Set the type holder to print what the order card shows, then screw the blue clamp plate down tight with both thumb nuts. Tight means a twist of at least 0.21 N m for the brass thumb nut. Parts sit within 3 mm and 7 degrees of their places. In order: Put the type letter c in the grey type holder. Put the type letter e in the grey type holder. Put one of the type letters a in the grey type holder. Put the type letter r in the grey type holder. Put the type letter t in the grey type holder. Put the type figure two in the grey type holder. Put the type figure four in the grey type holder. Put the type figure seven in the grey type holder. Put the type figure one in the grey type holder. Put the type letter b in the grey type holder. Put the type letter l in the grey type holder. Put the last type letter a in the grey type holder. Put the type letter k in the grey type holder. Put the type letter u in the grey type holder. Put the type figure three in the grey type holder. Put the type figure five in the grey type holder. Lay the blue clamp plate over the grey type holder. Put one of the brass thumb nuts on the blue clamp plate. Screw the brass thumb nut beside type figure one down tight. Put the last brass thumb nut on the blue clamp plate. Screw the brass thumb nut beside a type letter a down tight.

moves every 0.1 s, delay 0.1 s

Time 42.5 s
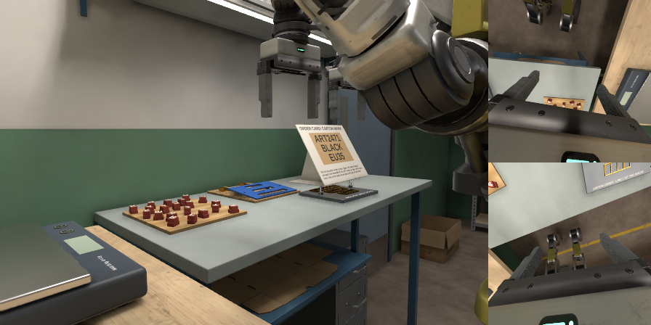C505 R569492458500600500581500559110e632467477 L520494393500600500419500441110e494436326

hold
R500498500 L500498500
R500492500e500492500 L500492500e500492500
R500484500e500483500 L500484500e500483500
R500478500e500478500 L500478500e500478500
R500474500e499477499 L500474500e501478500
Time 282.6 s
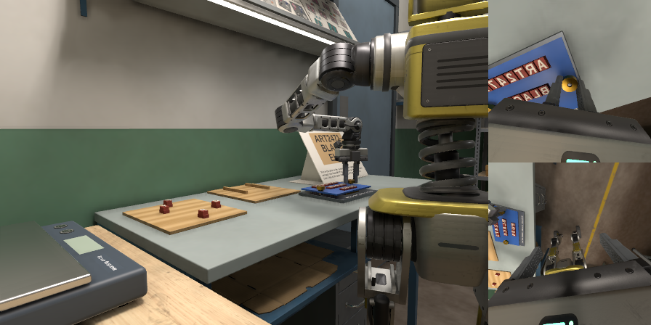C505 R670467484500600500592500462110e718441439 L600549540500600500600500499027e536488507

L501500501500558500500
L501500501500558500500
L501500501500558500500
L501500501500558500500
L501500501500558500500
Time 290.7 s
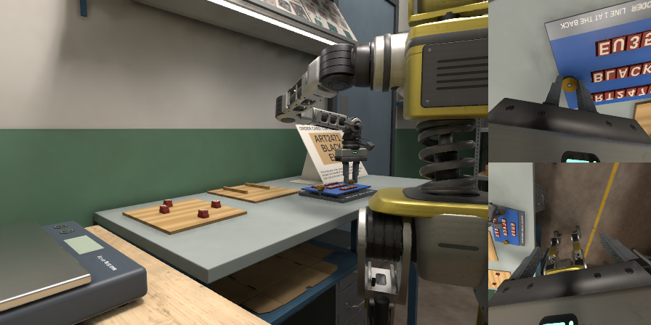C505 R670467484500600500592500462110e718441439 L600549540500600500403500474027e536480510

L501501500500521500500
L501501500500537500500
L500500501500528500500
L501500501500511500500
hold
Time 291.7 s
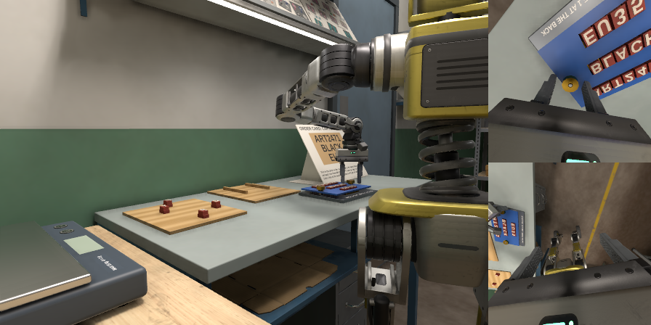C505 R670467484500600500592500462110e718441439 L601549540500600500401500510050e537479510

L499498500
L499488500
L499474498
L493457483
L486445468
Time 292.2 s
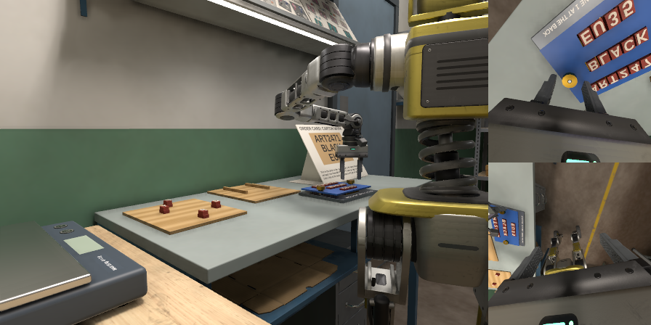C505 R670467484500600500592500462110e718441439 L600544539500600500401500511050e535477510

L484450464
L486464467
L492482480
L497494493
hold
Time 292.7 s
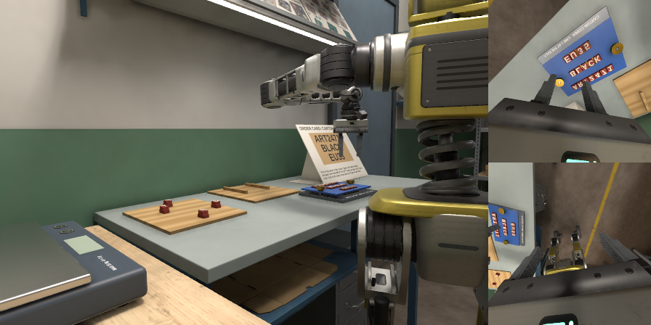C505 R670467484500600500592500462110e718441439 L593522524500600501401500511050e523468507

hold
hold
hold
hold
hold
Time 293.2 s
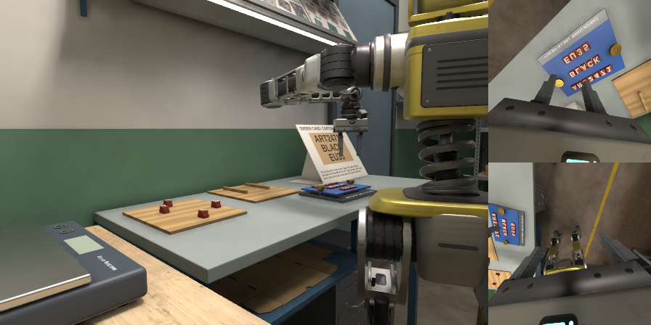C505 R670467484500600500592500462110e718441439 L593522524500600500401500511050e523468507

hold
hold
hold
hold
hold
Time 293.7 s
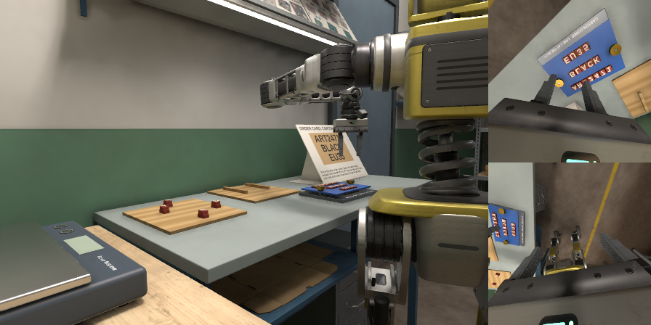C505 R670467484500600500592500462110e718441439 L593522524500600500401500511050e523468507

done
